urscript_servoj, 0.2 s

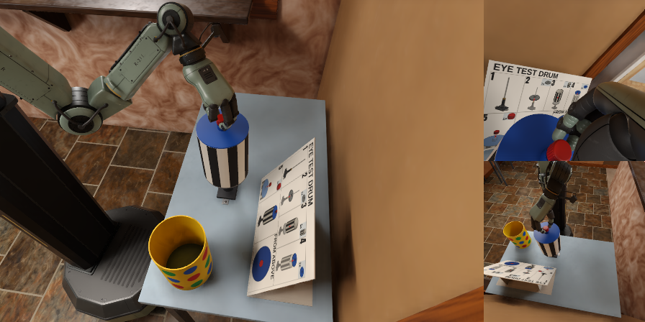R joints -37 16 113 -38 -111 53, 541 204 1132, 0 0 -100, 81 -59 0, 25, tips 21 32 149, 32 76 150, 8 76 150, -13 51 68. Torso joints 842. Camera 760 -339 1715, -17 57 -80, 96 27 -1
servoj([-0.6411, 0.2763, 1.9789, -0.6682, -1.9449, 0.9186])
rq_move(200)
set_thumb([0.021, 0.032, 0.149])
set_index([0.032, 0.076, 0.150])
set_middle([0.008, 0.076, 0.150])
set_ring([-0.013, 0.051, 0.068])
set_torso([0.842])

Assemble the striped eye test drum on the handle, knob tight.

servoj([-0.6398, 0.2760, 1.9802, -0.6652, -1.9450, 0.9146])
rq_move(184)
set_thumb([0.021, 0.027, 0.149])
set_index([0.032, 0.081, 0.150])
set_middle([0.008, 0.081, 0.150])
